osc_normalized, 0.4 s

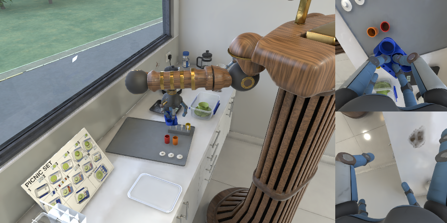R 695 -539 168, -1 2 -100, 85 -53 -2, 117, tips 0 -74 179, 146 0 158, 0 62 179, -146 0 157. L 563 260 155, 1 -1 -100, 43 90 -1, 78, tips 0 20 179, 15 0 181, 0 -77 179, -17 -1 181. Base. Camera -478 1032 1102, 67 -47 -57, -59 -81 -2

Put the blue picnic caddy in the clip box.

[-0.001, -0.002, 0.000, 0.000, 0.000, 0.000, 0.16, 0.000, 0.087, 0.001, 0.000, 0.000, 0.000, 0.000, -0.095, 0.001, 0.000, 0.000, 0.000, 0.133, -0.575, -0.002, -0.027, 0.003, 0.334, 0.20, 0.000, 0.000, 0.000, 0.000, 0.000, 0.000, 0.000, 0.000, 0.000, 0.000, 0.000, 0.000, 0.000, 0.000, 0.000]
